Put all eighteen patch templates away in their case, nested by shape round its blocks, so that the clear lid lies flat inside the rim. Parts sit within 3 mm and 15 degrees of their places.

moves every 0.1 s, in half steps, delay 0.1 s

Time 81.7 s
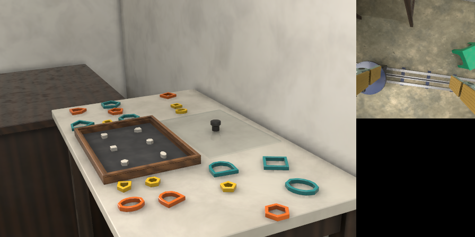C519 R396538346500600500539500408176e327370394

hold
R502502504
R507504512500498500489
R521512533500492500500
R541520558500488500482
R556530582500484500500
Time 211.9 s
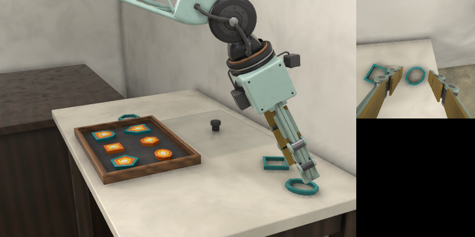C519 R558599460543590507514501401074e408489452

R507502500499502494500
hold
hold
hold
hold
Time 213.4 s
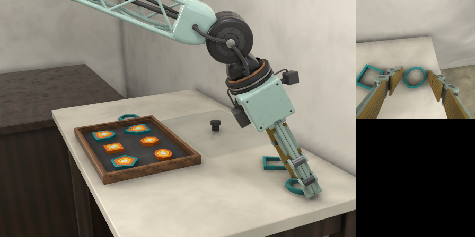C519 R560607460547588505511500401074e408495453

hold
R500502500500500500476
hold
R500498500
hold
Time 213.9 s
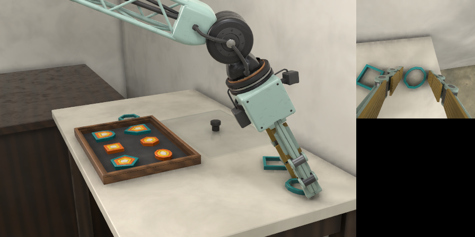C519 R560607460547588506512500401067e408495453

hold
hold
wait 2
R500486500
R499468502
R492448504
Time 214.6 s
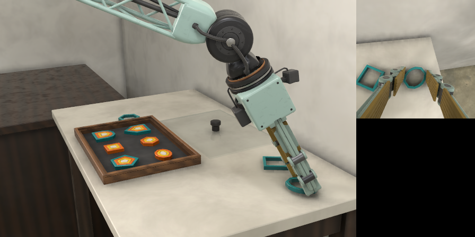C519 R560605460547588506512500401060e408494453

R482446510499504502500
R462456521499508502500
R443472532501512503500
R428486541499514504500
R413494548498516506500
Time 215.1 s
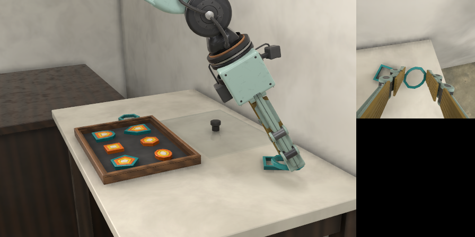C519 R551594465549587503505501400060e405469456

R403498556498518506500
R403500556498520506500
R406500555497520508500
R411502551497518508500
R416500548498518506500
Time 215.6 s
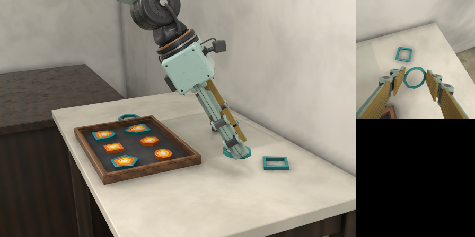C519 R525593481549587496489501401060e397444470

R416502548498518506500
R415502549497518505500
R415504549498518503500
R412508550498520503500
R408514552498520503500
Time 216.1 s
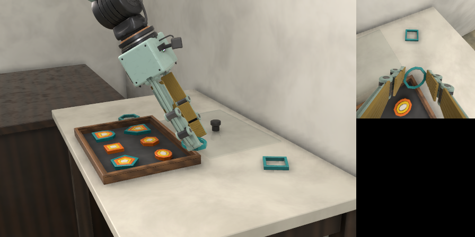C519 R502594494547588489474502404060e389431484

R414520546497518505500
R440526532498514503500
R467526517498510503500
R487520506
R497514501
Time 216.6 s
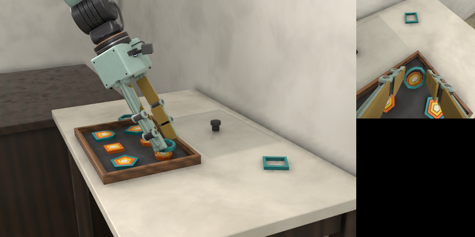C519 R486599504544588482462500408060e384428497

hold
hold
hold
hold
R499504502
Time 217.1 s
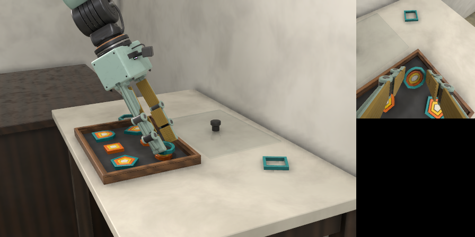C519 R486600504544588482462500408060e384429497

R499506502
R499508502
R500510500
R500510500
R500512500
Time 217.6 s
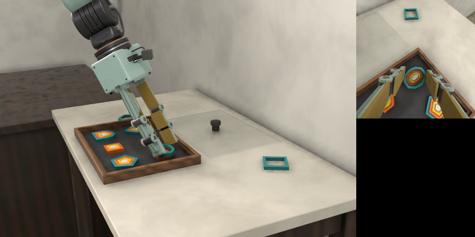C519 R485602504543588482462500408060e385431497

R500510500
R502510501
R500506500
R500504500
hold
